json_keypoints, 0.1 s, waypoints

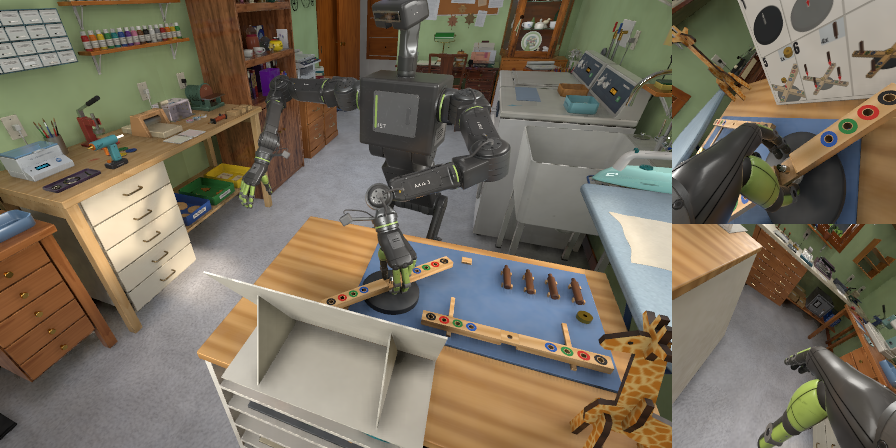R 396 -415 862, 0 0 -100, 100 0 0, 96, tips 15 -12 123, 21 106 124, 4 106 125, -13 107 122, -28 104 102. L 587 228 890, 0 1 -100, -55 -84 0, 44, tips 15 -18 124, 24 -76 125, 6 -76 125, -10 -40 65, -21 -39 59. Base. Camera 1193 465 1503, -69 -46 -56, -54 84 -3
{"right": {"points": [395.8, -415.7, 982.1, 337.6, -415.4, 862.2, 453.6, -415.5, 862.1], "thumb": [14.9, -12.1, 123.1], "index": [21.1, 105.7, 124.2], "middle": [3.9, 106.3, 125.3], "ring": [-12.5, 106.7, 121.6], "little": [-28.1, 104.4, 102.2]}, "left": {"points": [587.2, 227.3, 1010.0, 569.4, 201.3, 889.9, 604.5, 254.6, 890.1], "thumb": [14.6, -17.5, 124.1], "index": [24.0, -76.4, 125.4], "middle": [6.3, -76.2, 125.1], "ring": [-9.7, -40.2, 65.1], "little": [-21.2, -39.3, 58.8]}, "base": [0.0, 0.0, 0.000]}

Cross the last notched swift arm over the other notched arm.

{"right": {"points": [396.0, -414.9, 982.4, 338.0, -414.7, 862.4, 454.0, -414.9, 862.4], "thumb": [14.9, -12.0, 123.1]}, "left": {"points": [587.2, 227.2, 1020.0, 569.5, 201.3, 899.9, 604.5, 254.5, 900.1], "thumb": [14.5, -17.7, 124.1], "index": [24.0, -76.8, 125.3], "middle": [6.2, -77.8, 125.1], "ring": [-9.8, -40.2, 66.0], "little": [-20.9, -39.3, 58.7]}, "base": [-0.1, -0.3, 0.000]}
